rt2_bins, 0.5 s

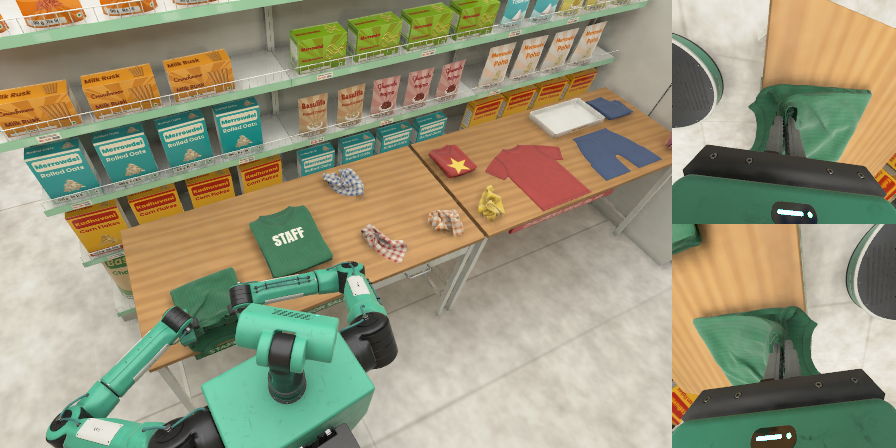R 525 -33 916, 27 2 -96, -96 11 -26, 4. L 546 149 917, 26 -8 -96, 96 -10 27, 5. Base. Camera -257 113 2359, 52 -36 -77, -53 -85 4

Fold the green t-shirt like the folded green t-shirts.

0 129 128 127 128 129 128 242 129 128 127 128 128 128 255 129 128 128
